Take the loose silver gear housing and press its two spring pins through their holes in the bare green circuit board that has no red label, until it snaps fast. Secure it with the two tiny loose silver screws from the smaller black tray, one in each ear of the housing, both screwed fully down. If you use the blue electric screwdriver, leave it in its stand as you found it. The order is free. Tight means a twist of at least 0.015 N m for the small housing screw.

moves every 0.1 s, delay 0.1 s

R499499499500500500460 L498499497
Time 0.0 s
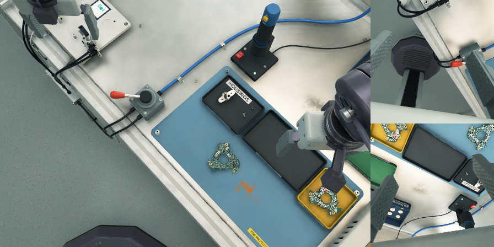C572 R553660287500600500400500502104e561569230 L435667351500600500600500497104e406589297

R501502502502499501460
R504506507506497503460
R510514512512494505460
R515522515517492507460
R513530517519490507460
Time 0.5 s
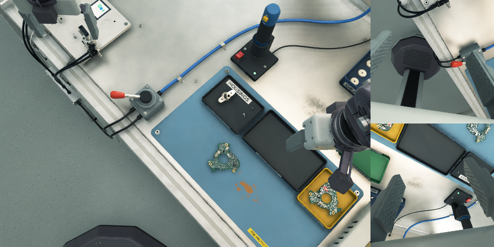C572 R556665291494599511400494496076e564574226 L435667351500600500600500497104e407589297

R506534520518489506460e514557479
R497535523517489504500e508543487
R488535526517489503500e502536497
R480535528516488503500
R474533529514488502500
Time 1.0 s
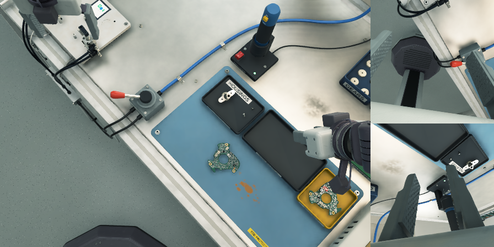C572 R556683303479590538404489474032e570599217 L435667351500600500600500497104e407589297

R470530529512488501500
R467525530511489500500
R463521530511489500500
R461517529510490500500e485548520
R460515528508490499500
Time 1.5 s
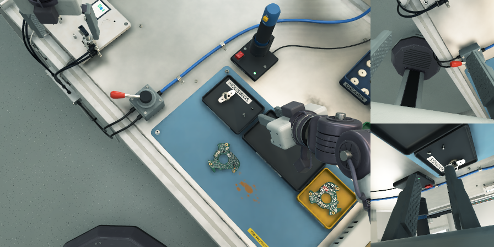C572 R540697319468581549412494452032e567626222 L435667351500600500600500497104e407589297

R462512527507491499500
R467511524506493499500
R477512517504496500500
R487510510
R494505504
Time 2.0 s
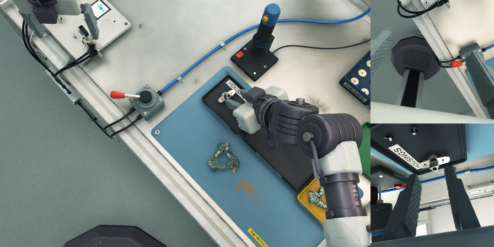C572 R524704332462576553419500442032e560643233 L435667351500600500600500497104e407589297

R498501500
hold
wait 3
R499498498
hold
R498498498
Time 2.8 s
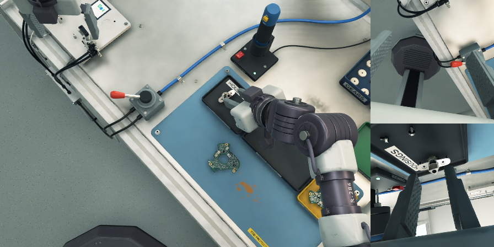C572 R524705332462576553419500442032e558644234 L435667351500600500600500497104e407589297

hold
hold
R496505502500500499490
R493512506
R491515508500500499500
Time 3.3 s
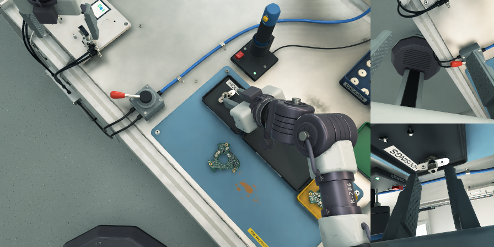C572 R523706332462576553419500442030e558645234 L435667351500600500600500497104e407589297

R492512508
R495506504
hold
hold
R499499499500501499478
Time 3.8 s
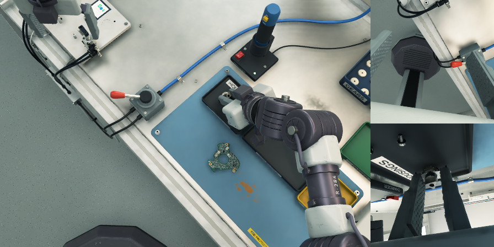C572 R520711336463576553419501442022e555649237 L435667351500600500600500497104e407589297

R499499499
R499499499500500500500
hold
hold
hold
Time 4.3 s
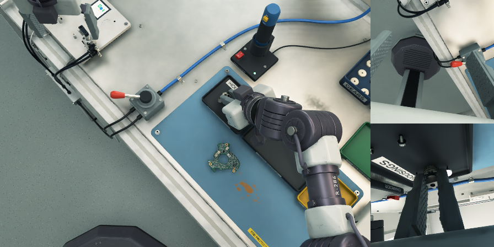C572 R520711336464577553418501442014e555649237 L435667351500600500600500497104e407589297

hold
hold
R499490495500499499500
R499483490500497498500
R500482484499492495500
R500487479498486492500
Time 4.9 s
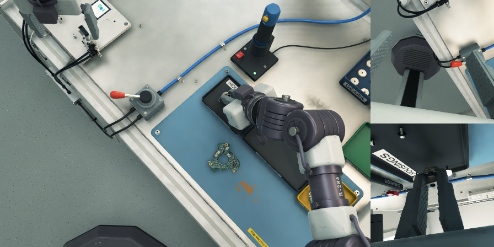C572 R521708334464577552419502441014e556647236 L435667351500600500600500497104e407589297

R501490476497479488500
R502492473496474486500
R501494471496471487500
R501495471496469488500e503481515
R501496471495469489500e504474517
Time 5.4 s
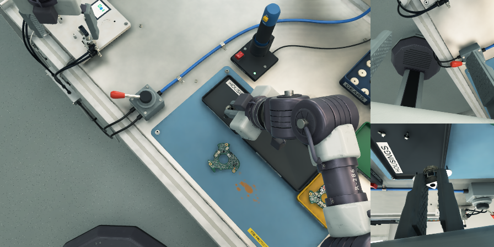C572 R522703322464586535448512415014e560638238 L435667351500600500600500497104e407589297

R502497471495469490500e503474517
R502497470495469492500e501477516
R502498471495469493500e499480516
R502499471495469495500e498480516
R501501471495470497500e497484516
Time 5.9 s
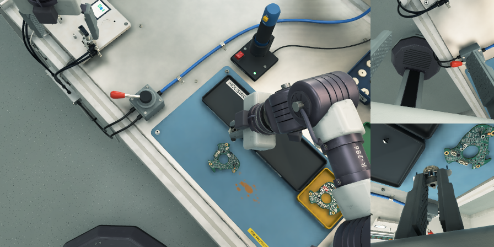C572 R523703307466594508503510401014e562625245 L435667351500600500600500497104e407589297

R501503475496475498500e497488513
R500506479497481499500e497493510
R500510484498489499500e497498508
R499513489499495500500e498500504
R499510494e499500503
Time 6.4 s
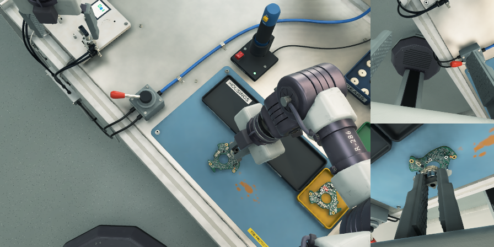C572 R524705296470595489542503409014e561619249 L435667351500600500600500497104e407589297

R499503497500500500500
hold
hold
hold
R499501499
R499504499
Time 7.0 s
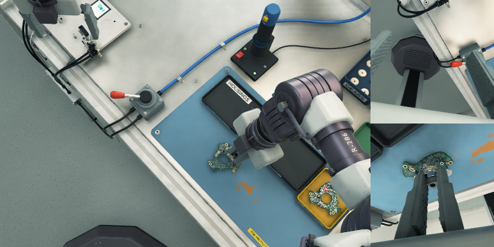C572 R524708295470595489543503410014e561619249 L435667351500600500600500497104e407589297

R499505499e498500504
R499505499501500499500e499498503
R499503499
R499503499
R499503499
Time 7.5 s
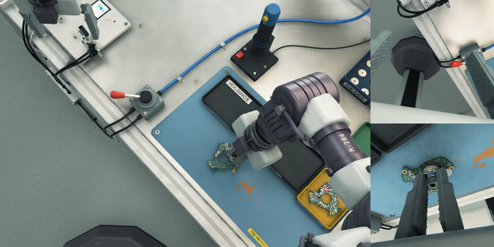C572 R524711295471595489543503410014e561619250 L435667351500600500600500497104e407589297

R498503499
R498502499
R499501499
R499501499
R499503499
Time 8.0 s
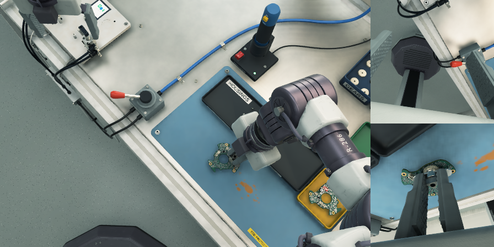C572 R524712295471595489543503410014e561620250 L435667351500600500600500497104e407589297

R499504499
R499504499
hold
hold
R499502499
R499500499
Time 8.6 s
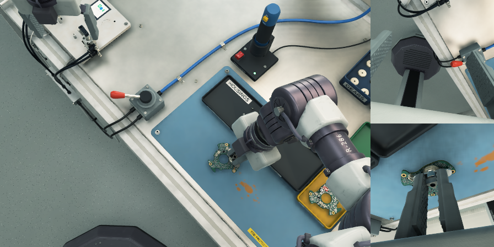C572 R524713295471595489543503410014e561620250 L435667350500600500600500497104e407589297

R499498499
R499496499
R499494499
R499493499
hold
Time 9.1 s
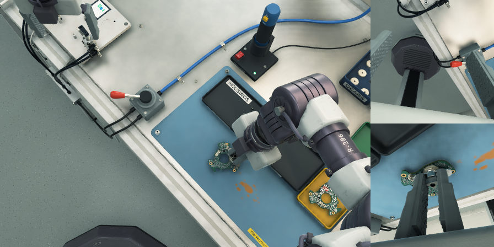C572 R524711295471595489543503410014e561619250 L435667351500600500600500497104e407589297

hold
hold
R499501499499499500500
R498502498498499500500
R498503499498500501500
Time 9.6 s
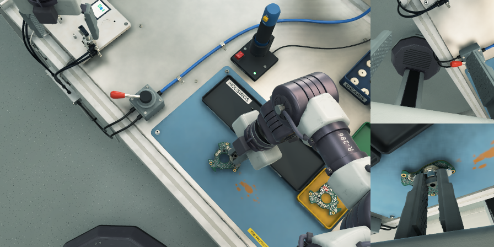C572 R524711295471595488543502410014e561619250 L435667351500600500600500497104e407589297

R498503499498500500500
hold
R499500499
R499499499500500500500
hold
hold
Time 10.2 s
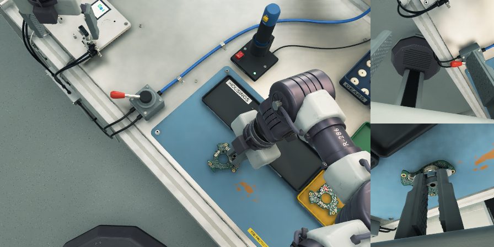C572 R524713295471595486543500410014e560620252 L435667351500600500600500497104e407589297

R499499499500500500514
R499499499500500500512
hold
hold
R499498499
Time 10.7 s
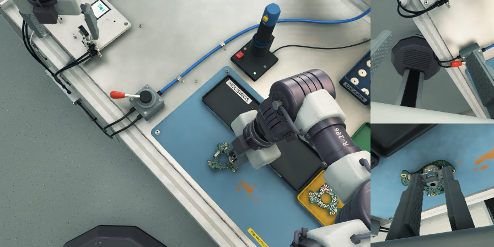C572 R524712295470594486543500410026e560620252 L435667351500600500600500497104e407589297

R499495499
R500491499e500491502
R500487499
R501483501
R503481504500500499500e499487506
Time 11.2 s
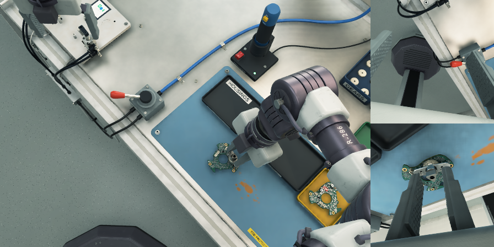C572 R524709295470594486543500410026e560617252 L435667351500600500600500497104e407589297

R506483508501500495491e497485509
R508487513503501489500e495485512
R510492517506501482500e492483517
R512495521508502476500e488481524
R512497523510502473500e483482529
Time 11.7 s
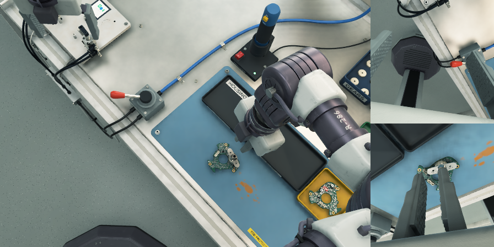C572 R528702301488599492542498409017e559610256 L435667351500600500600500497104e407589297

R512499522510502471500e476485536 Le504503499
R512499522511502471500e468485542
R513501522511503470500e460493547 L498501496
R512501522512503470500e452499549
R511501522512502470500e443506550
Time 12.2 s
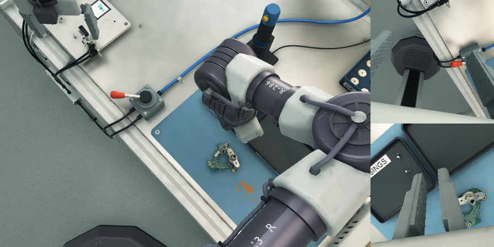C572 R535703313538592509535495407017e546602273 L435667351500600500600500497104e407589297

R510502521512501471500e437513547
R509503521512501472500e433523541
R508504519511501475500e435529532
R506506516509501479500e444532522
R504510512506500486500e457528513
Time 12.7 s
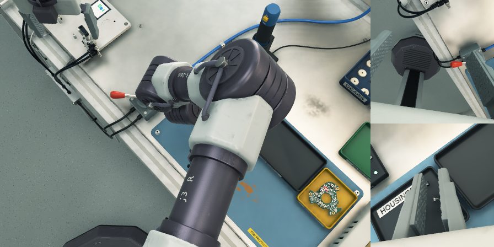C572 R541705325575562524532499405017e516608294 L435667351500600500600500497104e407589297

R503513507504500493500e476524505
R501512503
R500507500
hold
hold
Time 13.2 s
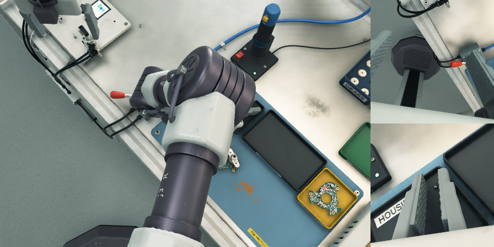C572 R542710328580553527531501405017e505618297 L435667351500600500600500497104e407589297

hold
hold
R499499499500500499494
R500501499
R500503498
R500504498
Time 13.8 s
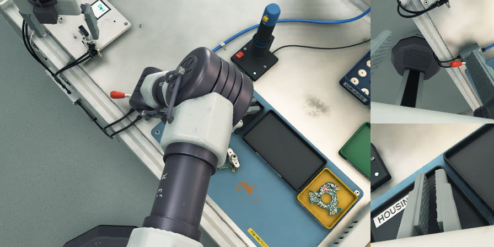C572 R542710328581553527531500405011e504619297 L435667351500600500600500497104e407589297

R499503498
R499502499
R499502499
hold
R499499499
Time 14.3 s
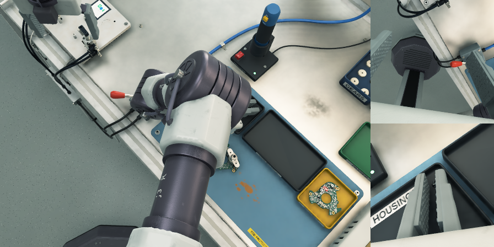C572 R542712328581553527531500405011e504621297 L435667351500600500600500497104e407589297

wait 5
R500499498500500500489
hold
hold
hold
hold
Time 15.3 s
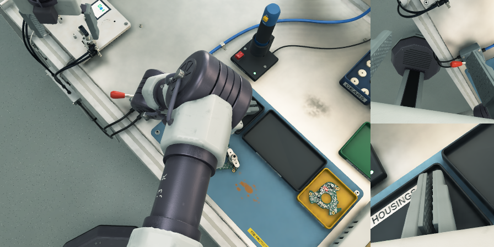C572 R543712328581553527531500405005e504621297 L435667351500600500600500497104e407589297

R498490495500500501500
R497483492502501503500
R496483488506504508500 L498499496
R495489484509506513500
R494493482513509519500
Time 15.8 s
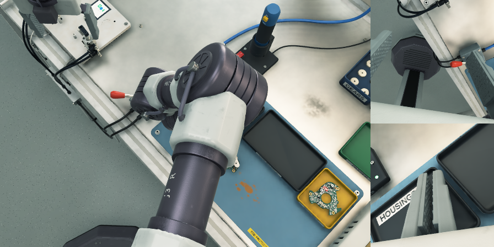C572 R541707325577558527528508404006e509615297 L435667351500600500600500497104e407589297

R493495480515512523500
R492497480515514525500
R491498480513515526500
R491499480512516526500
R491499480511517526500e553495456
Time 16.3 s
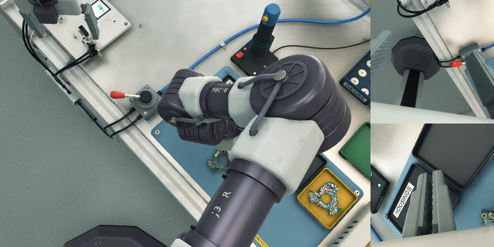C572 R538705315555579529496536407005e531604286 L435667351500600500600500497104e407589297

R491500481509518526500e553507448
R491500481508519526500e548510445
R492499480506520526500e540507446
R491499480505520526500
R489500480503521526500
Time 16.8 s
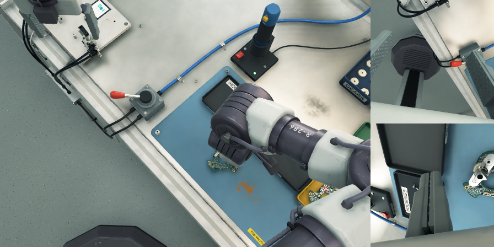C572 R534706305525593527449536422000e556604261 L435667351500600500600500497104e407589297

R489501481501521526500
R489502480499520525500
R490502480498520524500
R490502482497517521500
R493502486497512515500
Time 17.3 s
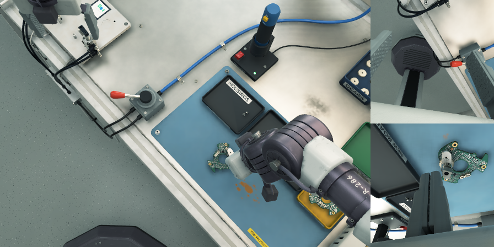C572 R529707296492597524415506448000e567607238 L435667351500600500600500497104e407589297

R496501493
hold
R499499500500500500517
R500496503500498499500
R500493507500494498500
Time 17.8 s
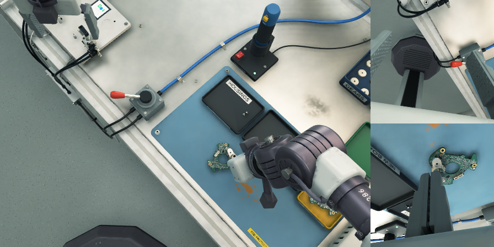C572 R528707294485596522411497454003e568608233 L435667351500600500600500497104e407589297

R499493513500487497500
R499496517499479495500
R499498520499472493500
R499500520498469493500
R500501520498468494500
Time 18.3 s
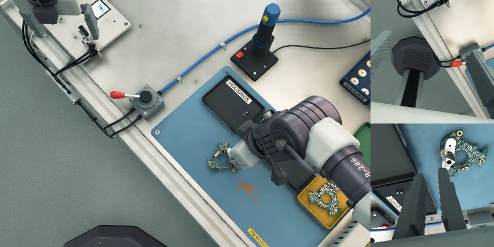C572 R528705302486598516432502427017e566606242 L435667351500600500600500497104e407589297

R500501520499467494500e485493535
R500501519499467495500
R501501519498466495500 L498499496
R501502519498466496500
R501503520498467497500
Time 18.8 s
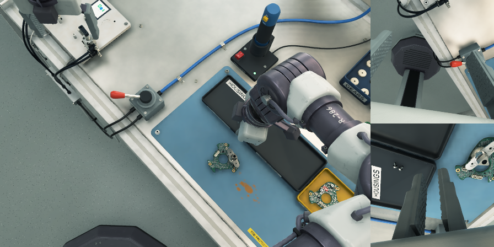C572 R529707312488599505485503401017e558604258 L435667351500600500600500497104e407589297

R502505518498471498500
R502506516498475499500
R501509512499484499500e483511520
R500513509500492499500
R500511504
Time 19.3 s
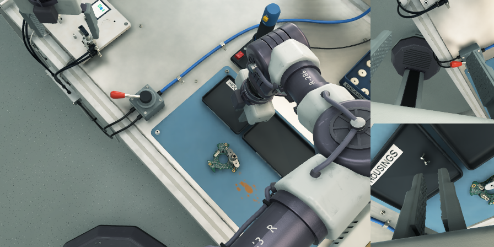C572 R530711321490599497527500404017e548605272 L435667351500600500600500497104e407589297

hold
hold
R499499498
R499499499500500500495
R499501498
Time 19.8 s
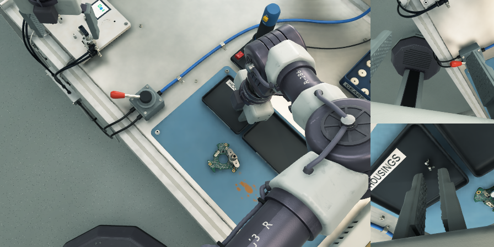C572 R530713322490599497528500404017e546607273 L435667351500600500600500497104e407589297

R500503498
R500504498500501500500
R499504498
R499503499501501500500
R499502499
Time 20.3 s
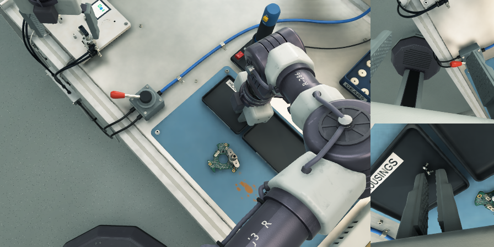C572 R530715322490599497527500404012e546609274 L435667351500600500600500497104e407589297

R499502499
hold
R499499499
hold
hold
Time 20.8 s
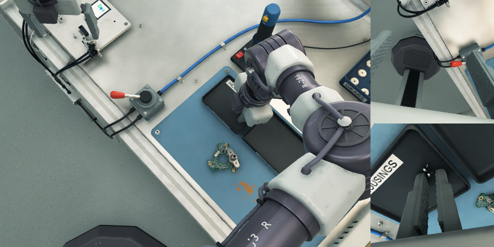C572 R530716322490599497527500404012e546609273 L435667351500600500600500497104e407589297

hold
L498499496
hold
R499499499500500500488
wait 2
R499499498
hold
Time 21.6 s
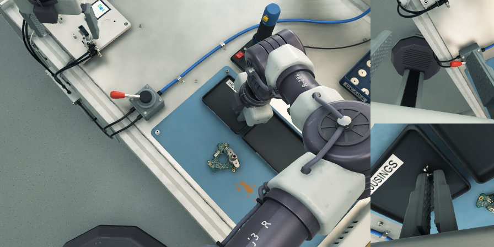C572 R530716322490599497527500404007e546609273 L435667351500600500600500497104e407589297

hold
hold
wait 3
R495491497500501500500
R490483494500504500500
R484482492500511499500
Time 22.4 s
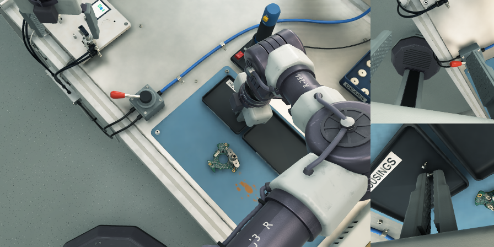C572 R529714321490599498526500403007e547609273 L435667351500600500600500497104e407589297

R480488490500519499500
R475493488500526499500
R473496487500531499500
R472498487500533499500
R472499487500534500500e498504503
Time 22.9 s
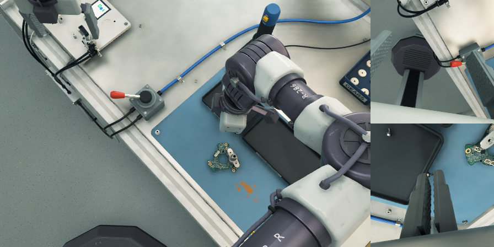C572 R518710316492600502485501401007e550608269 L435667351500600500600500497104e407589297

R473500487500533500500
R473500487500534501500
R473502486500534501500
R474503487501532501500
R477505488501527501500
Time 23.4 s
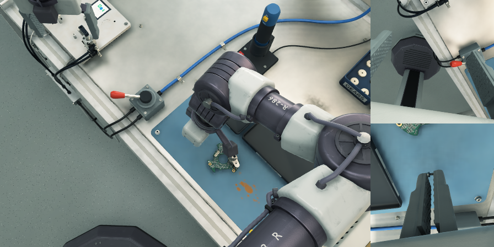C572 R504710310494600507431501427007e549611270 L435667351500600500600500497104e407589297

R480507489501522501500
R484510491500514501500
R489513494500506501500
R494509496
hold
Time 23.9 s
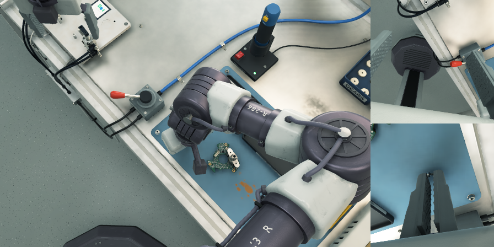C572 R496716306495599509414500448007e546616272 L435667351500600500600500497104e407589297

R499499499
hold
hold
R499500499500501499500
R499501500
R499502500
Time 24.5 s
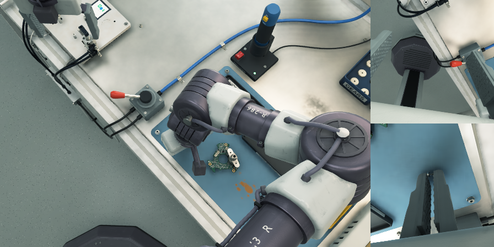C572 R496716305495599509414500449007e546617273 L435667351500600500600500497104e407589297

hold
R500501499
R499501499
R499499499
hold
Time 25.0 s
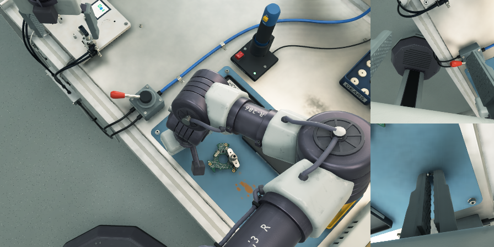C572 R496717306495599509414501449007e546617273 L435667351500600500600500497104e407589297

hold
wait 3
R499499499500500500514
R500499498500500500507
hold
hold
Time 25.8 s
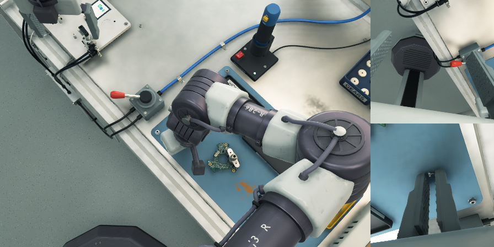C572 R496717306495599509414500449014e546617273 L435667351500600500600500497104e407589297

hold
R499496499500502501500
R498490498498504502503
R498488499496509505500
R497490499492516509500
R498493498489521513500
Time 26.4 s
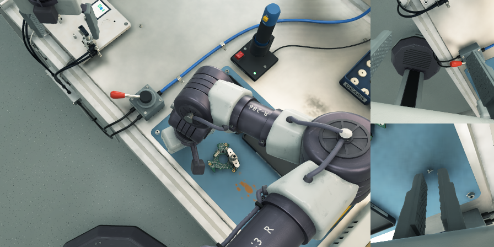C572 R496714305492599507411496455017e547616272 L435667351500600500600500497104e407589297

R498494498486524514500
R498495498484525513500
R497496498483525513500
R497497497482524512500
R498497496480524510500
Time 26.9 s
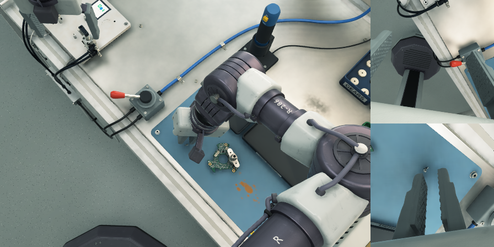C572 R495712305469595490405469499017e550617268 L435667351500600500600500497104e407589297

R497497496478523509500
R497497496478522509500
R497497497477521508500e486508513
R497497496475520507500
R497497495474519505500
